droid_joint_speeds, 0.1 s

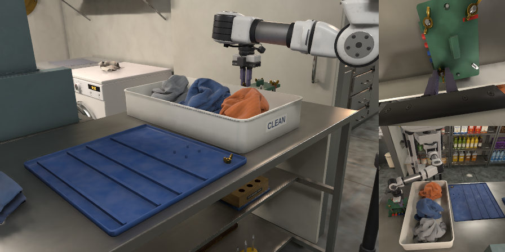R joints 5 96 94 85 84 86 20, 628 -428 112, 0 0 -100, -94 34 0, 16. Torso joints 660. Base. Camera 288 906 403, 39 -86 -33, -91 -40 -3

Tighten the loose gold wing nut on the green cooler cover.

[-0.01, -0.04, -0.04, 0.01, 0.04, 0.03, 1.83, 0.93, 0.000, 0.000, 0.000, 0.00]
